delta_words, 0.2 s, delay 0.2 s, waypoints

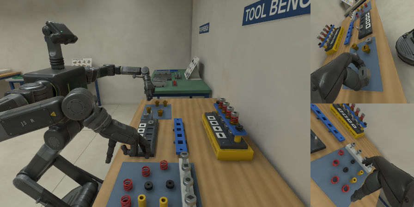R -99 337 441, 0 100 0, 98 0 22, 96, tips 15 -12 123, 23 106 124, 6 106 125, -10 40 66, -21 39 60. L -74 439 1324, 0 100 0, -32 0 95, 34, tips 15 -23 124, 24 -72 125, 5 -71 125, -10 -42 56, -22 -41 51. Base. Camera 1359, -1 35 94, 100 4 0

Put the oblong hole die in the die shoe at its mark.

R right 0 tipaway 0t500500500i500500500r500500500l500500499 L up 20 near 16 tipaway 0 close 15t502467489i498517495m500516494r500499499l500499500 B500501500
